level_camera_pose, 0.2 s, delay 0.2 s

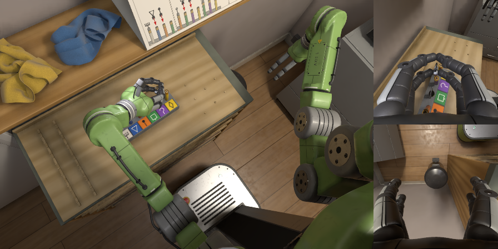R 468 819 484, 0 100 0, -83 0 -56, 126, tips 18 -74 147, 18 74 147, -18 74 147, -18 -74 147. L -40 717 321, 47 56 68, 82 1 -58, 0, tips 18 6 145, 18 -5 145, -18 -12 147, -18 12 146. Base. Camera 894, 8 96 27, 100 -8 0
R617705371500600500417500444126t500500500i500500500m500500500r500500500 L490679330547556568582501442000t500500500i500500500m500500500r500500500 B500500500

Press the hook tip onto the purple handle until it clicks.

L491681330548557566581500441000t500494497i500511495m500514494r500487495
